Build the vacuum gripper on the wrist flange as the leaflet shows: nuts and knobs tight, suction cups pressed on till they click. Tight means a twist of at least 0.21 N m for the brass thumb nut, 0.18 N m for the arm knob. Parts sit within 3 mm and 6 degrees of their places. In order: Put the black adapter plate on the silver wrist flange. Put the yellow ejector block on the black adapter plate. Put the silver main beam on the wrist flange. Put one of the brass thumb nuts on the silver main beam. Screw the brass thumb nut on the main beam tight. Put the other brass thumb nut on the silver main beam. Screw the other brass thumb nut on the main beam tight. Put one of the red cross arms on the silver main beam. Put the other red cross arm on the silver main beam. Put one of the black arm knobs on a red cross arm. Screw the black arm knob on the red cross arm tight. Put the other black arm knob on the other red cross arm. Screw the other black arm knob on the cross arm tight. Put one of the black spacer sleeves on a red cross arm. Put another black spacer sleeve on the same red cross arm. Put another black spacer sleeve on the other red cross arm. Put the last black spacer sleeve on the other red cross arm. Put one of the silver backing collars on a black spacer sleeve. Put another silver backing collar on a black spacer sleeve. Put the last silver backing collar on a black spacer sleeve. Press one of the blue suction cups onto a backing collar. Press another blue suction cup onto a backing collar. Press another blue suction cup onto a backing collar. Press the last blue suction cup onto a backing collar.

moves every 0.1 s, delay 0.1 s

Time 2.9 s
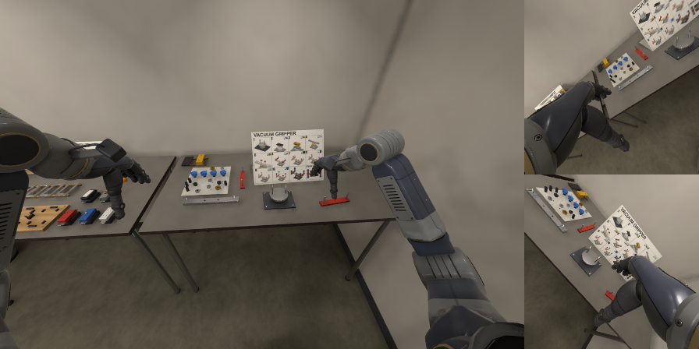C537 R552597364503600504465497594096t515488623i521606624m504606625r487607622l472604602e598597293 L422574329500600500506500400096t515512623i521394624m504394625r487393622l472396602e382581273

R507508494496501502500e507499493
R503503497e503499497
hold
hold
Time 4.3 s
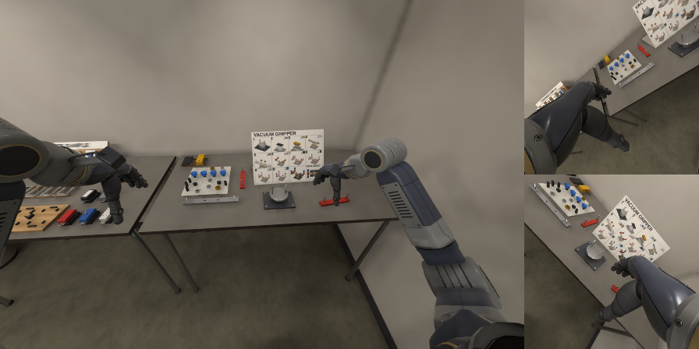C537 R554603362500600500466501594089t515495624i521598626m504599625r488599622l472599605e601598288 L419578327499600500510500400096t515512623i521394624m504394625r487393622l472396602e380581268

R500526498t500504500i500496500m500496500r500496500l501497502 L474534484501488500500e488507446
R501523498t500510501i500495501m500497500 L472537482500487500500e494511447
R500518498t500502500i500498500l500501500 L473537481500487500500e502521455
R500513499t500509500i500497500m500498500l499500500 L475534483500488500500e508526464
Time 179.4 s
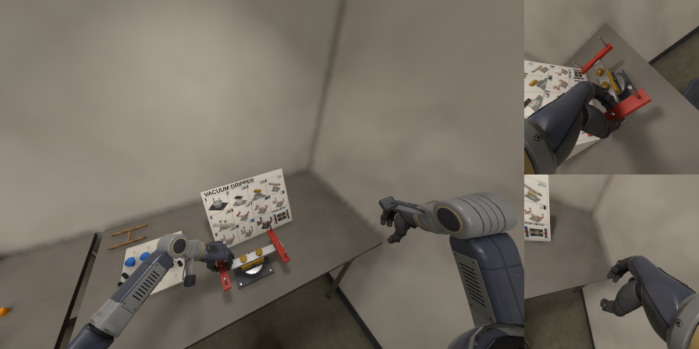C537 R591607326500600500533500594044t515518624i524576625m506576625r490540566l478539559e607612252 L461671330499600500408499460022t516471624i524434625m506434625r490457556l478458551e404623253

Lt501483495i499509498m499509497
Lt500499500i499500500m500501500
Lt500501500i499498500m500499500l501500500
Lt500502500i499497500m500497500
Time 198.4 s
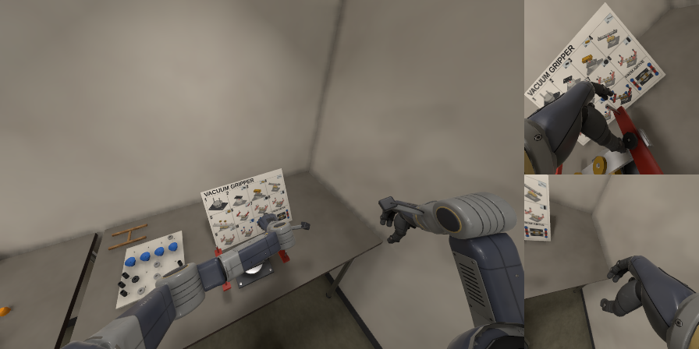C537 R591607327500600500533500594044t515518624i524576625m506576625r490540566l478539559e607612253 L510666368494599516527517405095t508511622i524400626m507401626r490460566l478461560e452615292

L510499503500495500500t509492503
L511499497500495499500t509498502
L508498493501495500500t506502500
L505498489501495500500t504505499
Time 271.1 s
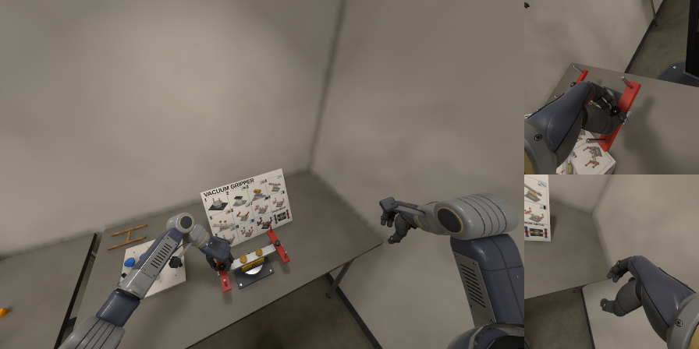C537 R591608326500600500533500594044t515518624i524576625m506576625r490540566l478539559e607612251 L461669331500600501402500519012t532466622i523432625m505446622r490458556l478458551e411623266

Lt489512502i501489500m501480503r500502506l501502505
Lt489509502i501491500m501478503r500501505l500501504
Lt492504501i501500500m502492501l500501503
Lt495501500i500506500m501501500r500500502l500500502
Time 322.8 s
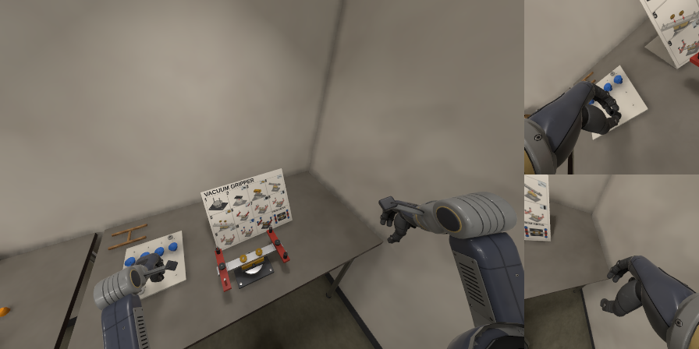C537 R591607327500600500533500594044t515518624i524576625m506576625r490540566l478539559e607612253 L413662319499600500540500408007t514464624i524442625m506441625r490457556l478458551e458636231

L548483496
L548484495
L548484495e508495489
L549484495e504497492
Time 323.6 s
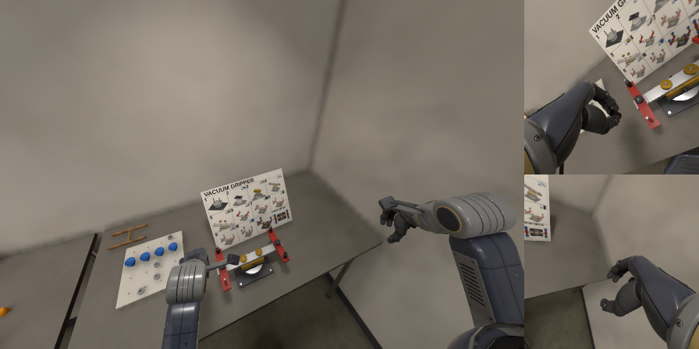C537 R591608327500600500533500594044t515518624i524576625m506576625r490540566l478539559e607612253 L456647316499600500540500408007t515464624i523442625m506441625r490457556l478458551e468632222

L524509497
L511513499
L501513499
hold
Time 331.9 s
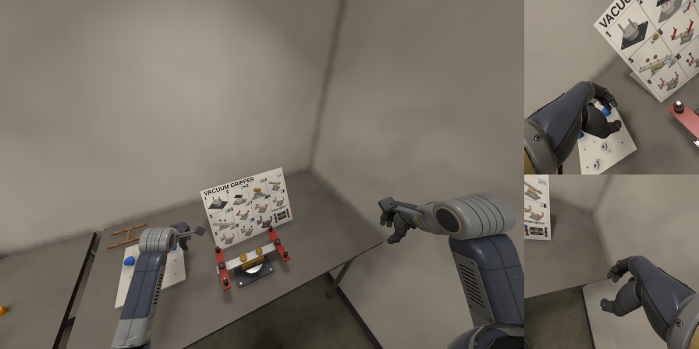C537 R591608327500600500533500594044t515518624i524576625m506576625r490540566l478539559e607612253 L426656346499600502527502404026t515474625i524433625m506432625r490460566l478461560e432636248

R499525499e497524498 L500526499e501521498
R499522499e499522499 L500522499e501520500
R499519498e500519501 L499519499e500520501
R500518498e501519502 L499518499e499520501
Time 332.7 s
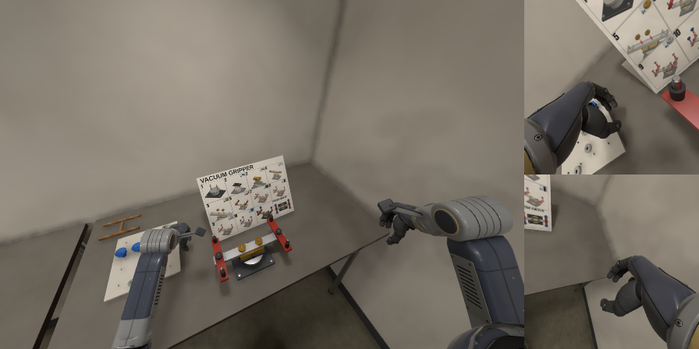C537 R591609326500600500533500594044t515518624i524576625m506576625r490540566l478539559e606613252 L426657346499600502527502404026t515474625i524433625m506432625r490460566l478461560e432636248

R499516499e502518503 L500517499e499520502
R500510499e504513505 L500510499e497517503
hold
hold
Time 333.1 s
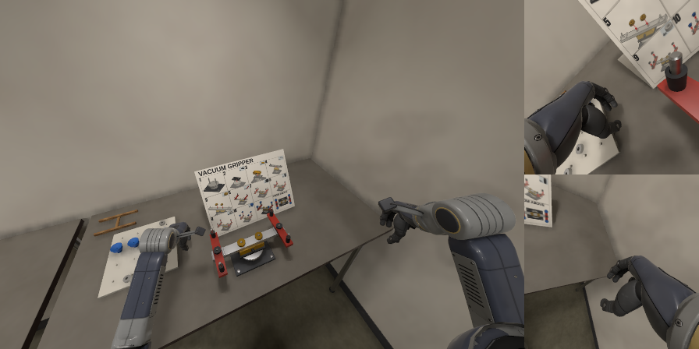C537 R591608327500600500533500594044t515518624i524576625m506576625r490540566l478539559e607612253 L426656346499600502527502404026t515474625i524433625m506432625r490460566l478461560e432636248

hold
hold
hold
R499500499 L493499504
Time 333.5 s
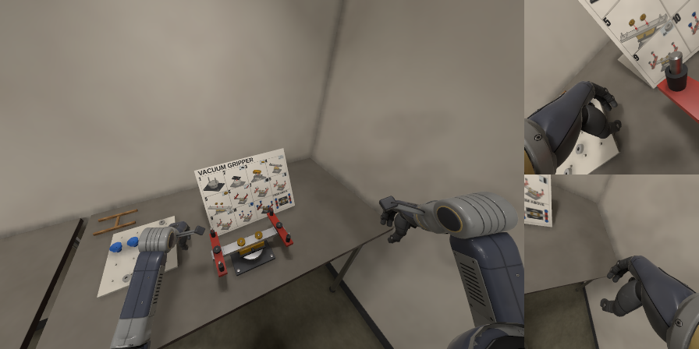C537 R591607327500600500533500594044t515518624i524576625m506576625r490540566l478539559e607612253 L426655346499600502527502404026t515474625i524433625m506432625r490460566l478461560e432636249

L485496510500501500500
L475493516500502500500
L467491521500502499500
L462489525500503499500
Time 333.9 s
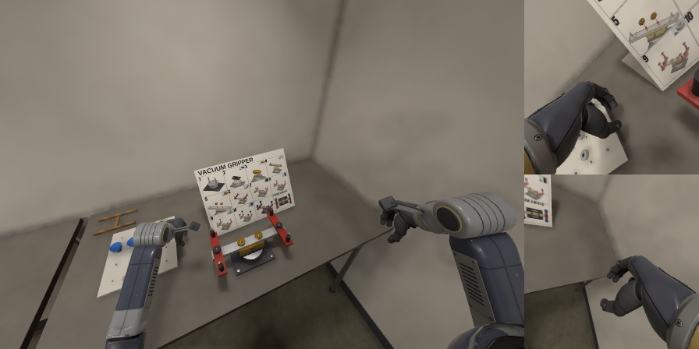C537 R591607327500600500533500594044t515518624i524576625m506576625r490540566l478539559e607612253 L420654351499600501526502403026t515474625i524433625m506432625r490460566l478461560e427634253

L460487528500504500500
L459487530500503500500
L460489530500503500500
L461492528500504500500
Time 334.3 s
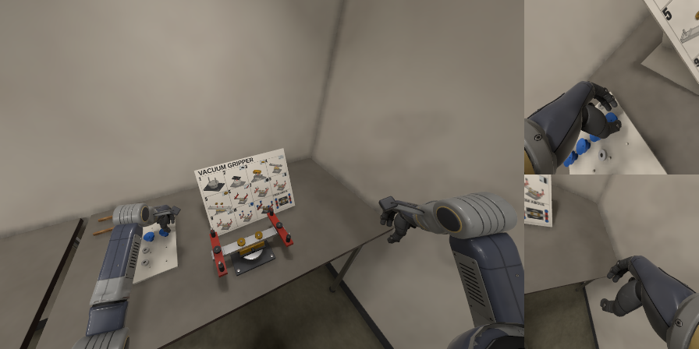C537 R591607327500600500533500594044t515518624i524576625m506576625r490540566l478539559e607612253 L403649363500600500521500402026t515474625i524433625m506432625r490460566l478461560e415626265

L463496526500503500500
L470503522501502500500
L478509516501502501500
L488513508
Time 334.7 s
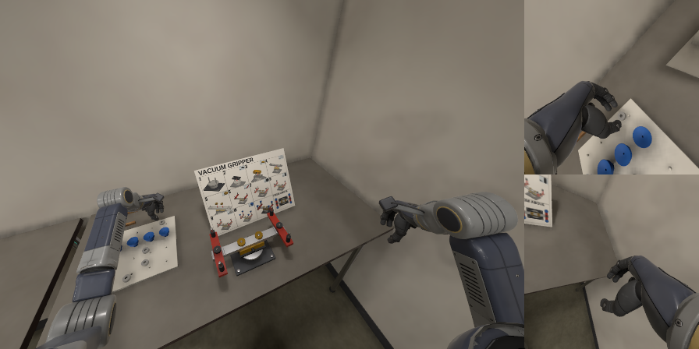C537 R591607326500600500533500594044t515518624i524576625m506576625r490540566l478539559e607612252 L387648375500600500516500401026t515474625i524433625m506432625r490460566l478461560e408615276

L495514501
L499509498500500500500
hold
L501500499
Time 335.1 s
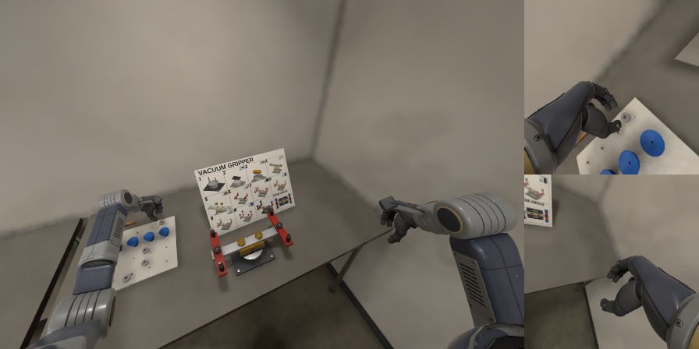C537 R591607326500600500533500594044t515518624i524576625m506576625r490540566l478539559e607612252 L384653377500600500515500401026t515474625i524433625m506432625r490460566l478461560e407613278

hold
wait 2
L501499499
hold
hold
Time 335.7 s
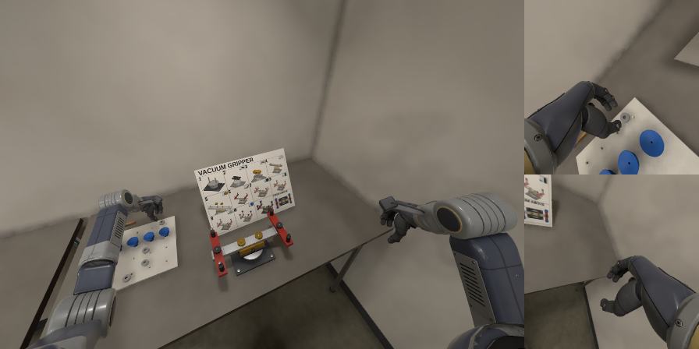C537 R591607326500600500533500594044t515518624i524576625m506576625r490540566l478539559e607612252 L384653378500600500515500401026t515474625i524433625m506432625r490460566l478461560e408613278

hold
Lt500502500i500498501
Lt500509501i499488502m499508496
Lt500522502i497475502m499521478
Lt500531499i495470499m500522462
Lt500528497i494476496m501511461
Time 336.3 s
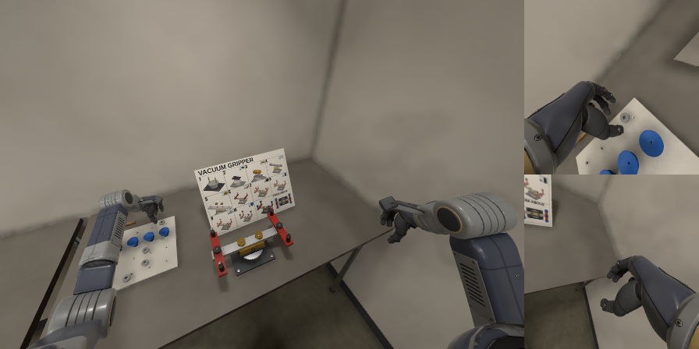C537 R591607326500600500533500594044t515518624i524576625m506576625r490540566l478539559e607612252 L384653378500600500515500401044t515490627i522412628m505450609r490460566l478461560e408614278

Li494488496m501503474
hold
hold
hold
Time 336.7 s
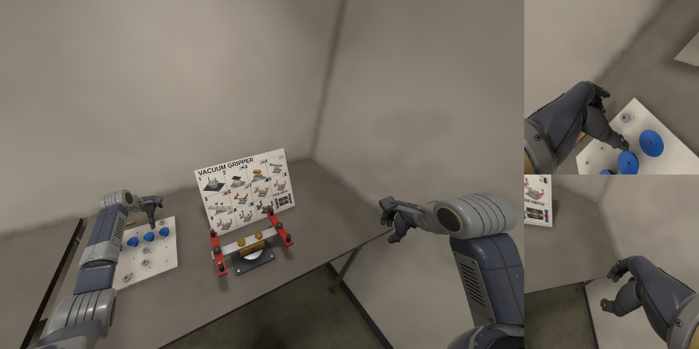C537 R591607326500600500533500594044t515518624i524576625m506576625r490540566l478539559e607612252 L384653378500600500515500401069t515512623i515399625m506456575r490460566l478461560e408614278

Lt500492501i500507500
Lt500489501i500511500
Lt500487501i500510499
Lt500489496i500511489
Lt500489489i501512482
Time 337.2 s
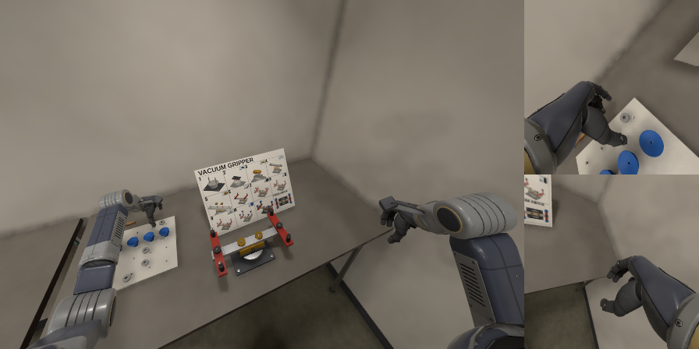C537 R591607326500600500533500594044t515518624i524576625m506576625r490540566l478539559e607612252 L384653378500600500515500401053t515501624i515410625m506457575r490460566l478461560e408614278

Lt501488483i501510485
Lt501490486i501508493
Lt500492493i500503499
Lt500496498i500503500
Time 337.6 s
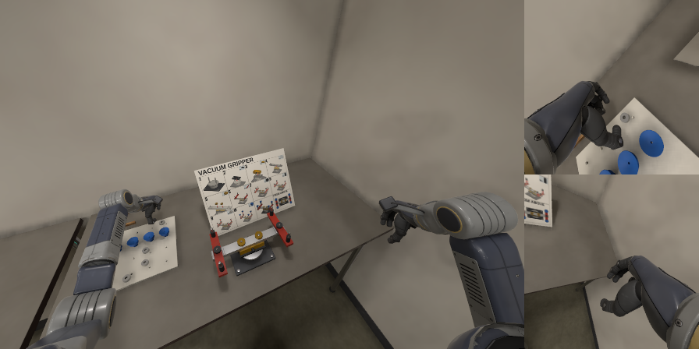C537 R591607326500600500533500594044t515518624i524576625m506576625r490540566l478539559e607612252 L384653378500600500515500401029t516485609i516424608m506457575r490460566l478461560e408614278

Li500501500
Lt501496499i501505499m500500498r500500499l501499499
Lt500498500i500501500m500500499r500500501l501500500
L500503499t500496499i500504499m500500499r500500499l500500499
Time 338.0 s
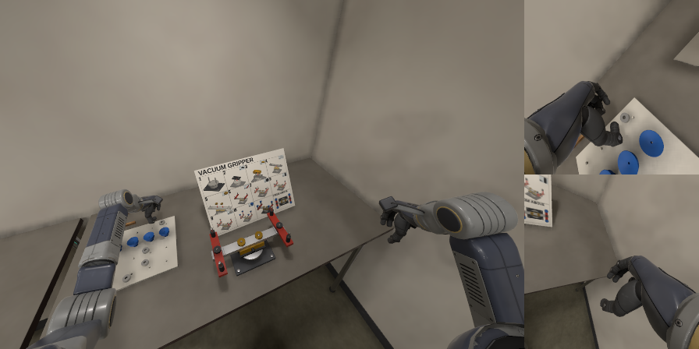C537 R591607326500600500533500594044t515518624i524576625m506576625r490540566l478539559e607612252 L384653378500600500515500401023t516480606i517428608m506456574r490460566l478461560e408614278

L501508499t501500500i500498500m500500501r500500501l500500501e499499499
L501514499t501501500l500500501
L499517499l501500500
L500518499
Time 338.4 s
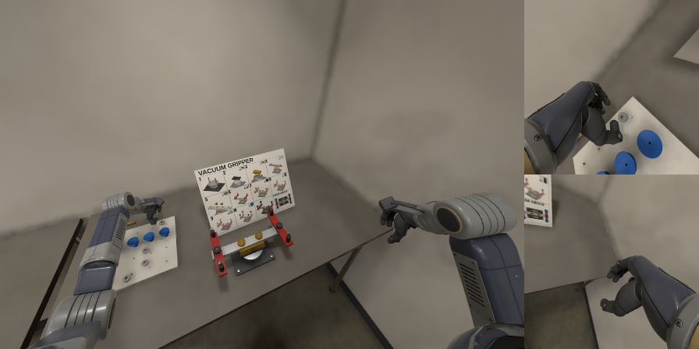C537 R591608326500600500533500594044t515518624i524576625m506576625r490540566l478539559e607612252 L384657378500600500515500401021t517478606i517428607m506457574r490460566l479461560e407614278

L500517499
L500516498
L500514498
L500511499
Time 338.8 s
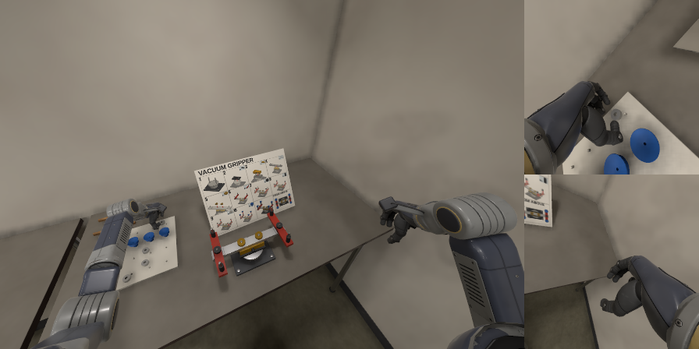C537 R591608326500600500533500594044t515518624i524576625m506576625r490540566l478539559e607612252 L384664378500600500515500401022t517479606i517427607m506457574r490460566l479461560e409615277

L500508499
L500505499
hold
hold
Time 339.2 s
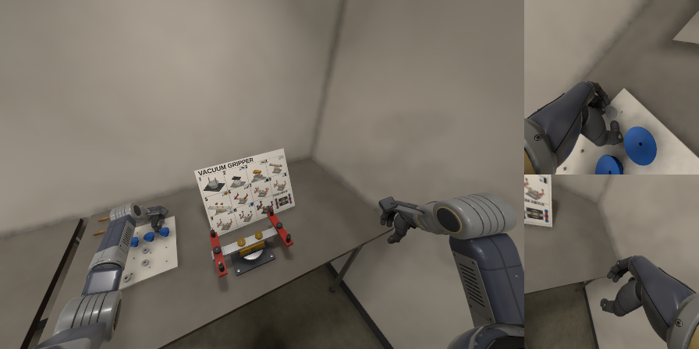C537 R591608326500600500533500594044t515518624i524576625m506576625r490540566l478539559e607612252 L384669378500600500515500401022t517479606i517428607m506457574r490460566l479461560e410615278

Lt500496500i500504501
Lt500495500
Li500505500
Li501505500
Lt500498500i501505500
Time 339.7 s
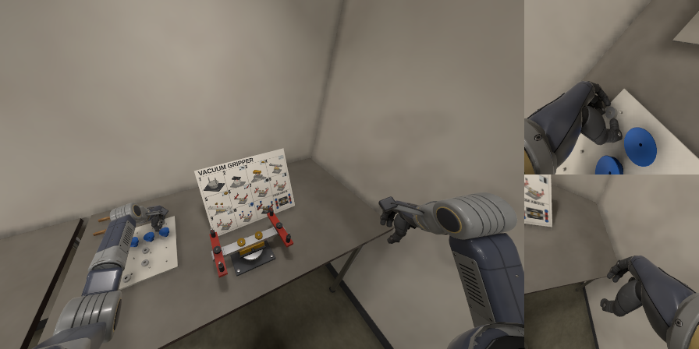C537 R591608326500600500533500594044t515518624i524576625m506576625r490540566l478539559e607612252 L384668378500600500515500401016t517475606i517431608m506457574r490460566l479461560e410615278

Li500505500
Lt500497500i500505500
Lt500497500i500505500
Lt500499500i500500501
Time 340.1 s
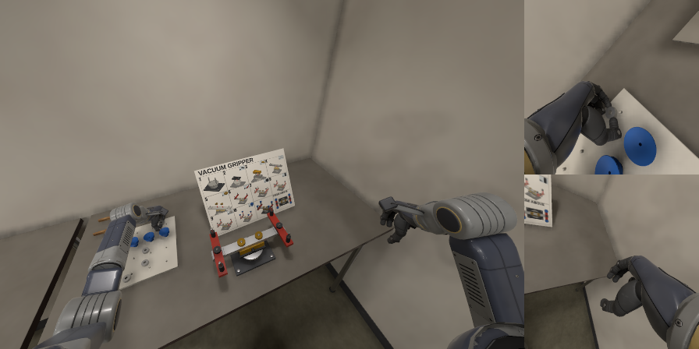C537 R591608326500600500533500594044t515518624i524576625m506576625r490540566l478539559e607612252 L384669378500600500515500401011t517472606i518436607m506457574r490460566l479461560e410615278

Lt500499499i500502499m500500499r500500499l500500499
Lt501497498i501504498m500500497r500500497l500500497
hold
Lt501496499i501505499m500500497r500500497l501500497
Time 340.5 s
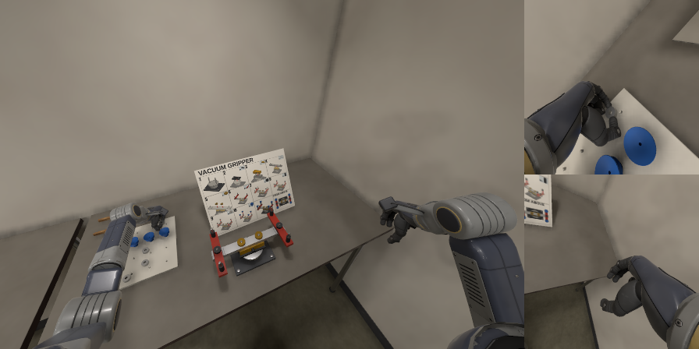C537 R591608326500600500533500594044t515518624i524576625m506576625r490540566l478539559e607612252 L384669378500600500515500401009t517471606i518437607m506456572r490460564l479461558e410615278

L500499499m500500497r500500497
L500496499m500500497r500500497l501500498
L500494499m500500497r500500497l500500498
L500492499
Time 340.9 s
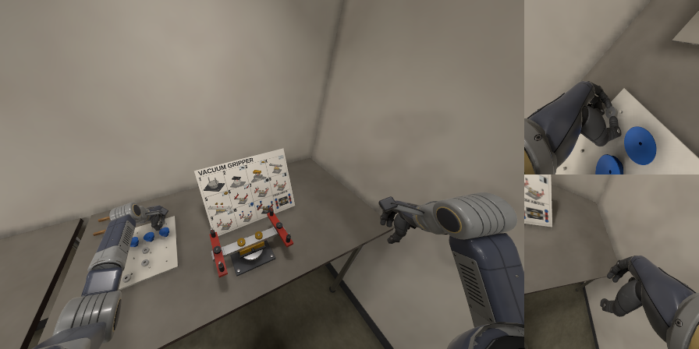C537 R591608326500600500533500594044t515518624i524576625m506576625r490540566l478539559e607612252 L384668377500600499515500401009t518470607i518437608m506456568r490460561l480461555e410615278

L500492499i501505498m500500497r500499497l500500498
L500495499
Lm500500497l500499498
Lm500499498r499499499
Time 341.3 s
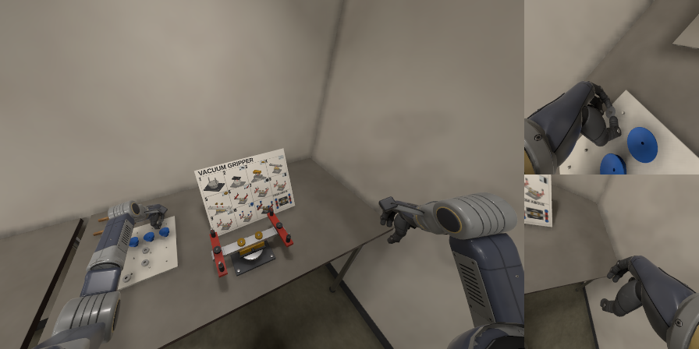C537 R591608326500600500533500594044t515518624i524576625m506576625r490540566l478539559e607612252 L384666377500600500515500401008t518470607i518437608m506456565r491460558l479461553e409615277

L500499499
hold
R500496499e501496501 L500495499m500499499r500499499l500499499e498495500
R500489499e501489501 L500488499e499489500
R500482498e501482502 L500481499e500482501
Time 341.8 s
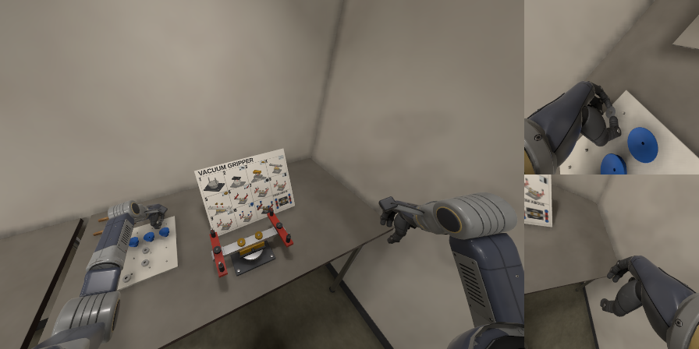C537 R591607326500600500533500594044t515518624i524576625m506576625r490540566l478539559e607612252 L384665377500600500515500401009t518470607i518437608m506455563r490459557l479460551e409615277

R500476498e502478503 L501476499r500498499l500499500e500479501
R500474499e502476504 L500475499e499479501
R500478499e501478503 L500478499e500479501
R500481499e500480501 L500480499e500480501
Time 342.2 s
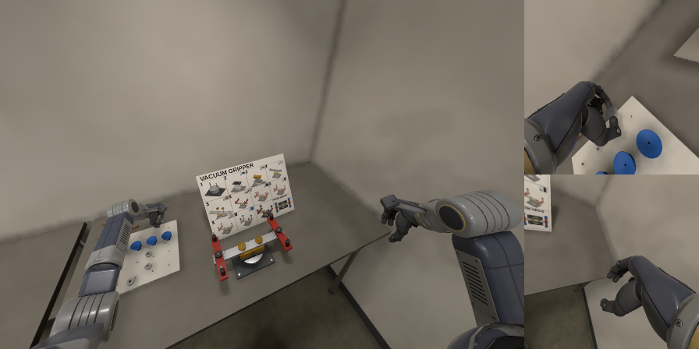C537 R591606326500600500533500594044t515518624i524576625m506576625r490540566l478539559e608611253 L384664378500600500515500401009t518470607i518437608m506455563r490457556l478458551e409615277

R500481499e500481501 L500480499e500480501
R500480499e500481501 L500480499e500480501
R500481499e499481501 L500481498e501480501
R500480499e500480501 L500480498e501480501
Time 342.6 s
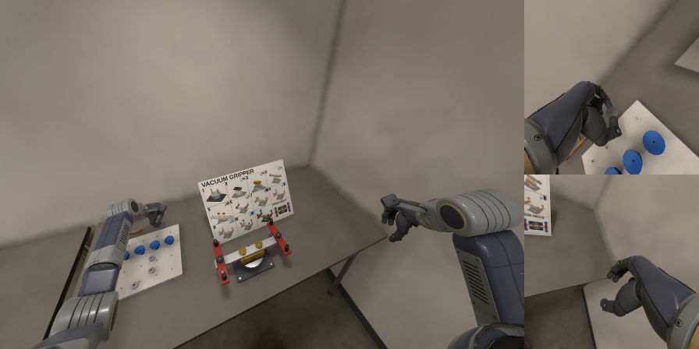C537 R591606326500600500533500594044t515518624i524576625m506576625r490540566l478539559e608610253 L384663378500600500515500401009t518470607i518437608m506455563r490456556l478458551e409615277

R500480498e500480501 L500480499e500479501
R500481498e500481501 L500481499e500479501
R500485499e498484498 L500485499e501480501
R500491499e497489497 L500491499e501485501
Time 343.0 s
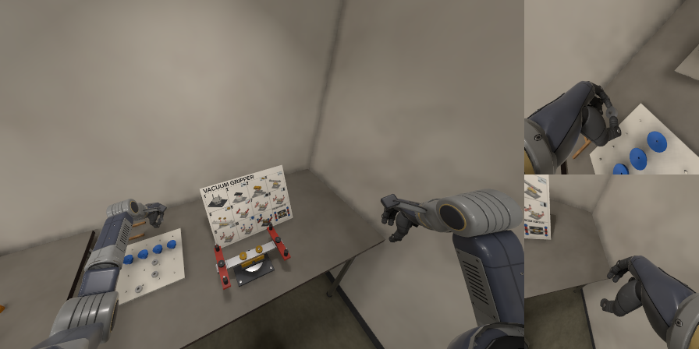C537 R591606326500600500533500594044t515518624i524576625m506576625r490540566l478539559e608611253 L384664377500600500515500401009t518470607i518437608m506455563r490456556l478458551e409615277

hold
hold
hold
R500499499
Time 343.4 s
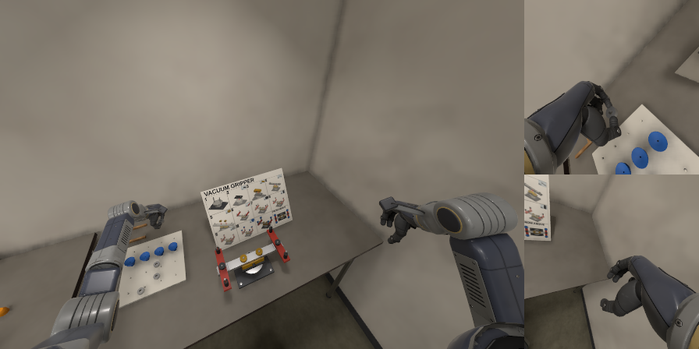C537 R591608326500600500533500594044t515518624i524576625m506576625r490540566l478539559e607612252 L384666377500600500515500401009t518470607i518437608m506455563r490456556l478458551e409615277

hold
L500493498
L500485498
L502474498
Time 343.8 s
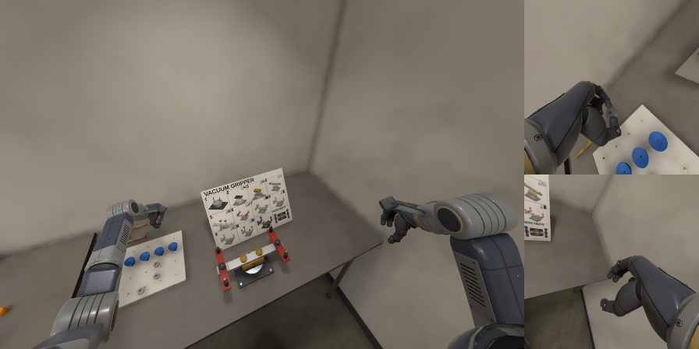C537 R591607326500600500533500594044t515518624i524576625m506576625r490540566l478539559e607612252 L384663377500600500515500401009t518470607i518437608m506455563r490456556l478458551e409615277

L505464499
L512459499
L522458499500501500500
L533466498
